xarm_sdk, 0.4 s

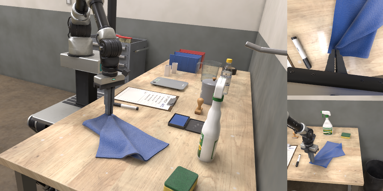R 347 397 30, 0 0 -100, 95 -32 0, 4. Camera 1121 859 463, -87 -34 -36, -40 92 8
arm.set_servo_cartesian([347.4, 397.0, 30.4, 179.9, 0.0, 71.3])
arm.set_gripper_position(24)

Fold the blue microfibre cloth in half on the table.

arm.set_servo_cartesian([342.8, 398.4, 30.5, 179.9, 0.0, 71.2])
arm.set_gripper_position(124)
